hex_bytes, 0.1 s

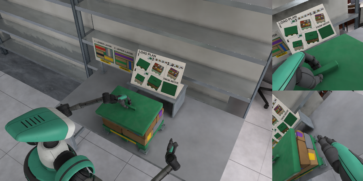R 113 1358 894, -71 28 65, 68 51 52, 30, tips 56 104 74, 27 145 95, 5 153 102, -17 145 98, -40 123 85. L -101 1349 1226, 35 94 -4, -53 16 -84, 13, tips 16 -38 124, 23 -66 125, 6 -65 125, -10 -43 56, -22 -42 51. Base. Camera 1643, -2 70 72, 100 3 0

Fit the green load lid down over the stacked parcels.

800800800800800800AF28008008008008008008008008008008008008008008008257D1819800800800FFF800800800800800800800800800800800800800800800800800800
